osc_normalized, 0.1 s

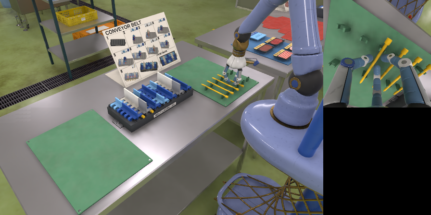R 400 -110 29, 0 0 -100, 1 100 0, 23, tips 0 -20 146, 16 10 146, -17 10 146. Base. Camera -133 914 725, 56 -54 -62, -69 -72 0

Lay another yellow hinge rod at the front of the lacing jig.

[0.000, 0.000, 0.000, 0.000, 0.000, 0.000, 0.68, 0.000, 0.000, 0.000, 0.000, 0.000, 0.000, 0.000, 0.000, 0.000, 0.000, 0.000, 0.000]
